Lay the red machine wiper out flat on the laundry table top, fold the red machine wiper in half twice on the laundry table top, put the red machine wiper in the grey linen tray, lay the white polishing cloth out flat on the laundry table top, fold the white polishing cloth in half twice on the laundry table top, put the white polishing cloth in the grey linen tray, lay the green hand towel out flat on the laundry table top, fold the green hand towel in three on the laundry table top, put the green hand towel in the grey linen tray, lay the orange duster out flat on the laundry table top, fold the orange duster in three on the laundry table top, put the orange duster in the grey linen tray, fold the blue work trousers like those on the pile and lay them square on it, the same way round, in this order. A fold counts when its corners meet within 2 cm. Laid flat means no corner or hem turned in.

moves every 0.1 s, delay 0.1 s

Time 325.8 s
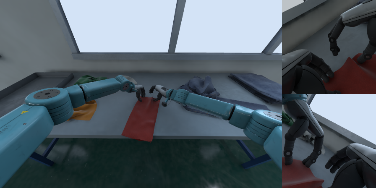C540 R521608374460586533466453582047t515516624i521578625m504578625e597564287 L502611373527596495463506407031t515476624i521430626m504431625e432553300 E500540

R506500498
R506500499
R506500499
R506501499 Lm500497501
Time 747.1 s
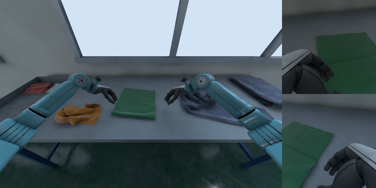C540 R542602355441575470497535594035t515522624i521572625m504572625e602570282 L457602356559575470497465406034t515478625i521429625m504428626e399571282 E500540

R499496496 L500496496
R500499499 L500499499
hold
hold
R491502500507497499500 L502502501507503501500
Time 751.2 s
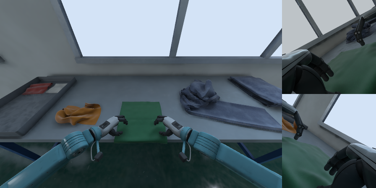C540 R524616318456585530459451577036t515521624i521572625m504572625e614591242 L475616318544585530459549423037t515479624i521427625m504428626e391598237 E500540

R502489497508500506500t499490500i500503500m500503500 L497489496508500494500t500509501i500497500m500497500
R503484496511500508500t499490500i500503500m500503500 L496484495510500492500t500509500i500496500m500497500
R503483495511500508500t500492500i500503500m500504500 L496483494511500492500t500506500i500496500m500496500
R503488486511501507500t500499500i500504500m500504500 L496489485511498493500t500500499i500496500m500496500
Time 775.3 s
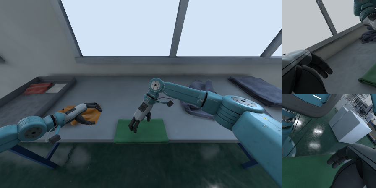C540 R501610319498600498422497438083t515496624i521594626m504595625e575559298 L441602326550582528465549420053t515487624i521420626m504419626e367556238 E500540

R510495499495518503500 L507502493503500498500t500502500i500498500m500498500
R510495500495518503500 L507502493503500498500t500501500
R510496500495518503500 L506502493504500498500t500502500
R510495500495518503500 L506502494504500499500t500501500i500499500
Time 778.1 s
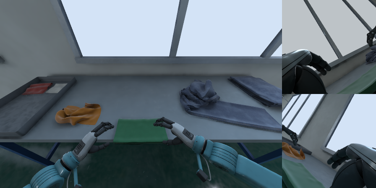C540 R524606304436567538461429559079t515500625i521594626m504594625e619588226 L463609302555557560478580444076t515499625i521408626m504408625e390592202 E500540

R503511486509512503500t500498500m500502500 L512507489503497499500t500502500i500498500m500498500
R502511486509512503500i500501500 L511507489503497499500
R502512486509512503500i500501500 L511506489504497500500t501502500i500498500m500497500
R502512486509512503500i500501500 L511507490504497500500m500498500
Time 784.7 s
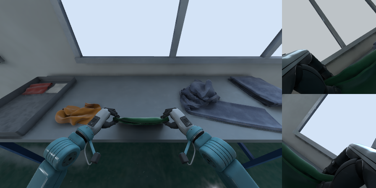C540 R528591322460574555479434572005t517526625i521547625m505546625e593609230 L470591322540574555478565428004t516472626i520452625m504453625e415612227 E500540

R500467520491503496500 L500467519491497505500t500475493i500511496
R500467520491503496500t500523493i498490495m500495497 L500468518491497505500t500477493i499510496
R500467519491503496500t500521495i498491496m500496498 L500468518491497504500i498509496
R500466518491502496500t500522493i499489495m500495497 L500468518491497504500
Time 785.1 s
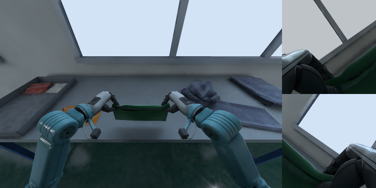C540 R528577330467582546478446581005t516527625i520547625m505546625e588604256 L470578329533582546478554419004t516472626i521453625m504453625e420608253 E500540

R499467517491502496500t501525492i500487494m500494497 L501468518491498504500t501473492i499511495m500506497
R498469516492502496500t501527491i498485493m500493496 L501470516491498504500t501470490i498513494m500507496
R499480510495502497500t501526492i497487494m500493497 L500481510t501468489i497514493m501508496
Rt501523493i499489495m500495497 Lt501475493i498510496m501505498
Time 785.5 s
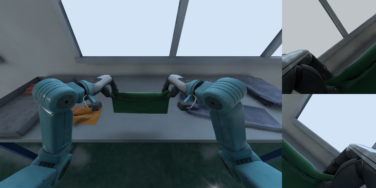C540 R527566335472588538478455587004t516527625i521547624m504546625e584595273 L470567335528588538478544413004t516472626i521453625m503453625e423599271 E500540

Rt500519495i499491496m500496498 Lt501477493i499509496
Rt500520495i498492496
hold
hold
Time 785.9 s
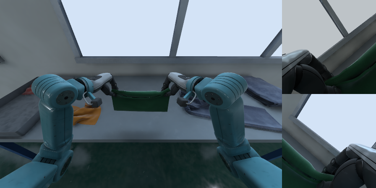C540 R527566336473588538478456587005t516527625i523547625m504547625e583593276 L470566335528588538478544413004t516472626i521452625m503453626e423597274 E500540

hold
hold
hold
B501503500
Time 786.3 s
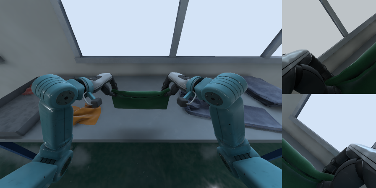C540 R527566336473588538478456587005t516527626i522548625m504547625e583593276 L470566335528588538478544413004t516472626i521452625m503453626e423597273 E500540

B501509500
B501515500
B502521500
B502526500
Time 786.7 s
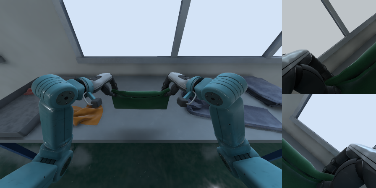C540 R527566336473588538478456587005t516527626i522548625m504547625e584593276 L470566335527588538478544413004t516472626i521452625m503453626e424597273 E500540

B503531500
B503536500
B504541500
B504546500
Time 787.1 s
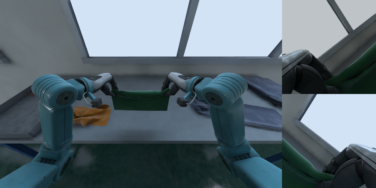C540 R527566336473588538478456587005t516527626i522548625m504547625e585593276 L470566335527588538478544413004t516472626i521452625m503453626e425597273 E500540

B504550500
B504554500
B505558500
B506561500
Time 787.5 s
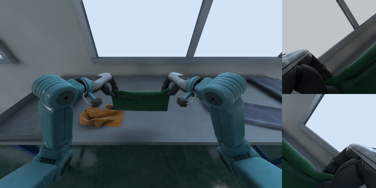C540 R527566336473588538478456587005t516527626i522548625m504547625e583593276 L470566335527588538478544413004t516472626i521452625m503453626e423597274 E500540

B506564499
B506567499
B506569500
B506570500
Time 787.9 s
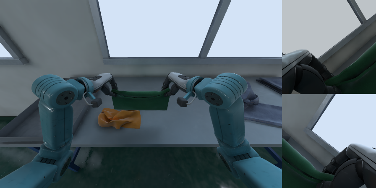C540 R527566336473588538478456587005t516527626i522548625m504547625e587593275 L470566335527588538478544413004t516472626i521452625m503453626e427597273 E500540

B506571500
B506572500
B506573500
B506573500
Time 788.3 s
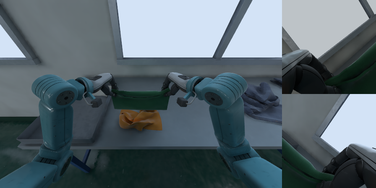C540 R527566336473588538478456587005t516527626i522548625m504547625e587593275 L470566335528588538478544413004t516472626i521452625m503453626e427597273 E500540

B506572500
B506570500
B506569500
B506567500
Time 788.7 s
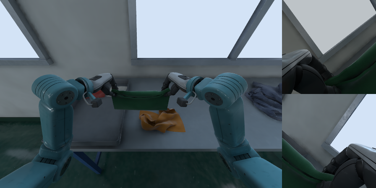C540 R527566336473588538478456587005t516527626i522548625m504547625e587593275 L470566335528588538478544413004t516472626i521452625m503453626e427597273 E500540

B506565500
B505562500
B505559499
B505555499
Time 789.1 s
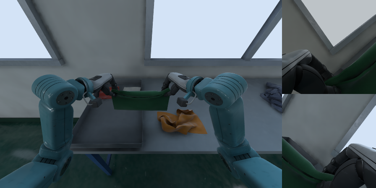C540 R527566336473588538478456587005t516527626i522548625m504547625e583593276 L470566335528588538478544413004t516472626i521452625m503453626e424597273 E500540

B504551500
B504546500
B504542500
B503538500
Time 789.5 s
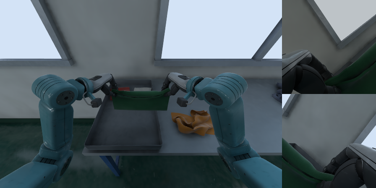C540 R527566336473588538478456587005t516527626i522548625m504547625e583593276 L470566335528588538478544413004t516472626i521452625m503453626e424597274 E500540

B503533500
B502527500
B502521500
B501516500
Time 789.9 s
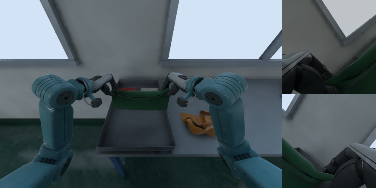C540 R527566336473588538478456587005t516527626i522548625m504547625e584593276 L470566335528588538478544413004t516472626i521452625m503453626e425597273 E500540

B501510500
B500505500
hold
hold
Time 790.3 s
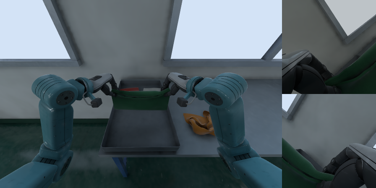C540 R527566336473588538478456587005t516527626i522548625m504547625e583593276 L470566335528588538478544413004t516472626i521452625m503453626e424597273 E500540

hold
hold
R500500500 L500500500
hold
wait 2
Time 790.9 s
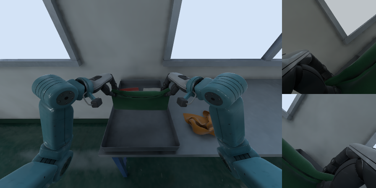C540 R527566336473588538478456587005t516527626i522548625m504547625e583593276 L470566335528588538478544413004t516472626i521452625m503453626e423597273 E500540

hold
R500503515 L499503514
R499507530501501500500 L499506529501499500500
R499509537502501500500t500521494i497490496 L498508537502498500500t501475492i499511495
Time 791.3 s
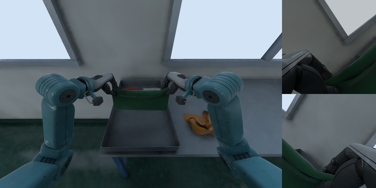C540 R527567342473588538479456587005t516527626i522548625m504547625e582593277 L470568341527588538479544413004t516472626i521452625m503453626e424597274 E500540

R500508537502501500500t501524493i497488495m501494497 L499507537502498501500t501472491i499512494m501506496
R501507536502501499500t501527491i497486493m501493496 L500506537502498501500t502469490i498514494m502507496
R501509536502501499500t502529490i499484493m501492496 L500507537t502467488i498516493m502508496
R500513533502501500500t502532488i498483491m501491495 L500511534502499500500t502465486i498518491m501510495
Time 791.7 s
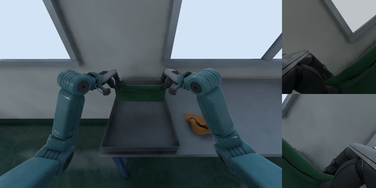C540 R527570355474588540479454587004t516527625i522547625m504547625e581591278 L470570355526588541480546413004t516471626i522453625m505452626e425595276 E500540

R500517531503501500500t502535486i496481490 L501516531503499500500t502461484i497518491m500511494e498497502
R500519529m501491494 L501518529503499500500e493496502
R500519529502501499500 L500519528502498501500e496496503
R501519530503502499500 L500519528502498500500
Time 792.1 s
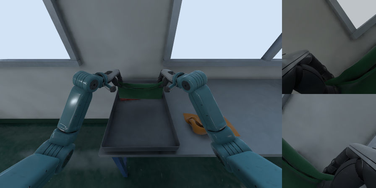C540 R527578370475587543480452586004t516528625i521547625m505547625e578591280 L470578369524587544481548414003t516471626i521453624m503453625e424593279 E500540

R501519527 L500518527502499500500
R501517516502502500500 L500516517502499501500
R500516504502502499500 L500515505502498501500
R500515498502502499500 L500515498502498501500
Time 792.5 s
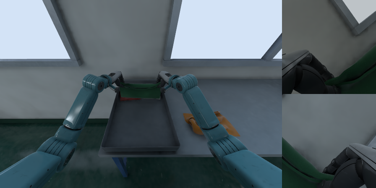C540 R527586377477586546482450585004t516529625i521547625m505547625e575592280 L470585377523586546483550415003t516471626i521453624m502454625e426593279 E500540

R500515496502502499500t501527491i498485493m500492496 L500515496502498501500t502468489i498514493m502507496
R500517492502501500500t500519495i498490496m499495498 L500517491502499500500t501476493i499509496m502505498
R500520485502500500500i499490496 L500520484502500500500t500477493
R500519480503501500500t501519495 L500520479503499500500m502505497
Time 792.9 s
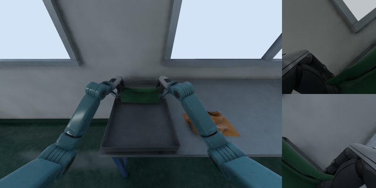C540 R527592374478585548483448584005t515527625i520548625m504547626e575595276 L470591374522585548484552416004t516471626i521452625m503453626e426597275 E500540

R499520476504502500500m501495497 L501520476504498500500
R499520475504502500500 L500520475504498500500
R500520475503502499500 L499521474503498500500
R500519475503502499500 L500521475503498501500
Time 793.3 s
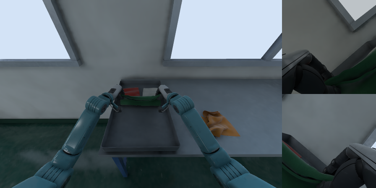C540 R527601363480582554485443581005t516527626i522547625m504547626e576605262 L470601363521582554486557419004t516471626i520452625m503452626e425607260 E500540

R500519475504502500500 L501520476504498501500
R501519476504502500500 L501519476504498501500
R502519478503502499500 L500519477503498500500
R502516482503502499500 L500516480503498500500e497507474
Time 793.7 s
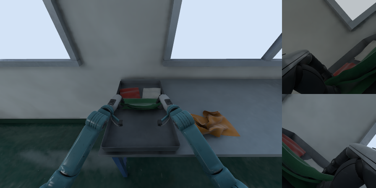C540 R527609353481579558487439578005t516527626i522547625m504547626e575611248 L470609353518579559488561422004t516471626i520452625m503452626e427613246 E500540

R501513485503502499500 L500513484503498501500e493504480
R500512486502502499500 L500512486
R499511487502502499500 L500511487502498501500
R500508489 L500509489
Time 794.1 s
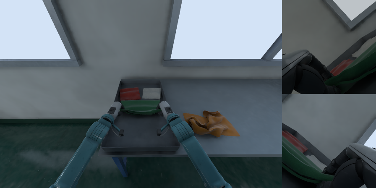C540 R528613348484577561489437577005t516527626i522547625m504547626e574614241 L470613347516577562489564424004t516471626i521452625m503452626e425614240 E500540

R500506491 L500506492
R500505492500500500500 L499504494
R500505493 L499504494
R501503495 L499503496
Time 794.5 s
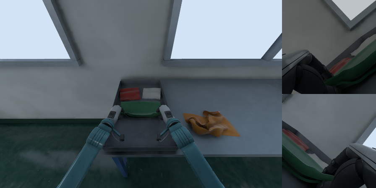C540 R527616344484576562489436576005t516527626i522547625m504547626e573615235 L470615344515576563490564424004t516471626i521451625m503452626e427615234 E500540

Lt501476493
Rt501522494 Lt501473491i499513494m501508496
Rt501524492i497488494m500493496 L500501500t502470490i499515493m502509496
Rt502527491i497486493m501492495 Lt502468488i498517492m502510495
Rt502530490i496485493m501491495 Lt503465486i498519491m501511494
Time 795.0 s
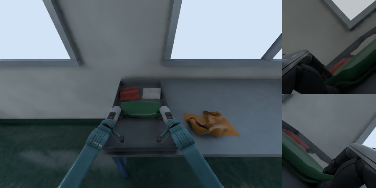C540 R528616343484576562489436576005t516527625i524547624m504548626e573615234 L470616343515576563490565424004t516470626i520451625m505452626e427615233 E500540

Rt502532488i495484492m501490494 Lt503463484i498520489m500512493
Rt502529489i497484492m500491495 Li497519490
Rt503532488i498483491m501490495
Rt503534487i497481490m501489494 Lt502463485
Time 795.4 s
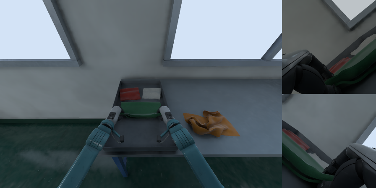C540 R528616343484576562489436576004t515528625i521547625m505547625e573615234 L470616343515576563490564424003t516470626i521452625m503452626e427615233 E500540

Rt502530489i498483492m498491495
Rt502526491i498486493m497493496 Lt503464485m502511494
R499500501t501522493i499492496m500497497 L500500502499500500500t502471489i499513494m502505496
R499500503499500500500t501516497i500501499m502503499 L500499503498500500500t500481495i500503498m501500498
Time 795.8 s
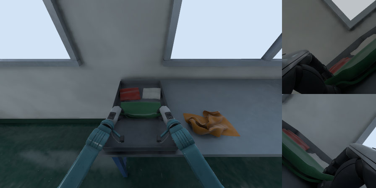C540 R528616343484576562489436576004t515528625i521547625m502547625e573615234 L470616343515576563490564424003t516470626i521452625m504452626e427615233 E500540

R499499504498500500500t500505499i500513501m501512500 L499499504t499495498i502492500m499489500
R499498504t500508499i499507500m500507499 L499499505498500500500t499491498i503495500m499495499
R499498503499500500500t499502499i499510499m500510499 L501499505t499497498i502491499m500491499
R499498502498500500500t499502499i500505499m501506499 L502498503498500501500t499496498i501495499m500495499
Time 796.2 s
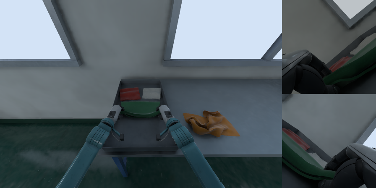C540 R527616345484578561489437577010t515533625i521558625m504558625e572615236 L470616345516578561490562422008t516466625i521443625m504443625e426614236 E500540

R500499497t500495499i500510499m501510499 L501499497498500501500t499503499i501490499m500490499
R500499491498500500500t500496500i500504501m500503501 L499499490498501500500i500493500m500496500
R501500486497500499500t500491500i500506501m500505501 L499500486498500500500t499510500i499492501m500494501
R501500485t500494501i500502501 L499499486498500500500t500506500i499498501m500498501
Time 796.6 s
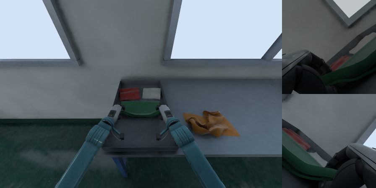C540 R527615343484579559489439579021t515531624i521567625m505567625e573615236 L470615343515580558489560421018t515467624i522434624m504435624e426614236 E500540

R502501486498500500500t500492500i500506500m500506500 L499500486497500500500t500510500i499495500m500493500
R502498487497500500500t500498500i500501500m500501500 L499497487497500500500t501504500i500499500m500497500
R501487490494498500500t500496500i500504500m500504500e511497508 L500486490495502500500t500506500i500496500m500495500
R499475493492496501500i500502500m500502500e514494522 L500474493492504499500
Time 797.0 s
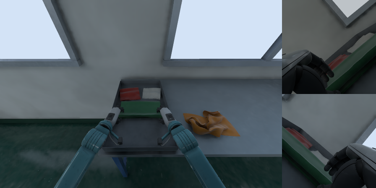C540 R528615336485582555488443582033t515523624i521571625m504571625e576614234 L470614337515582555489556418033t515477624i521429625m504429625e424614233 E500540

R499468495491495501500t500496500i500503500m500503500 L500468494491505499500i500497500m500497500
R499467495491495501500t500498500 L500468494491505499500t500502501i500497500m500498500
R500467495491495501500t500498500i500502500m500502500 L500468494491505499500i500498500
R501470496491495501500 L500470495491505499500
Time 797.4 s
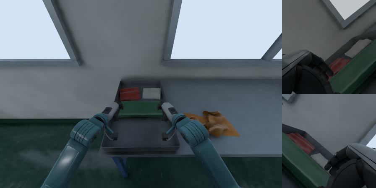C540 R527602334480588543483453587039t515520624i521574625m504574625e579611246 L470601334520588543484546413040t514481624i521426625m504426625e420611245 E500540

R500481497 L500481496
R500493499 L500493498498501500500
hold
hold
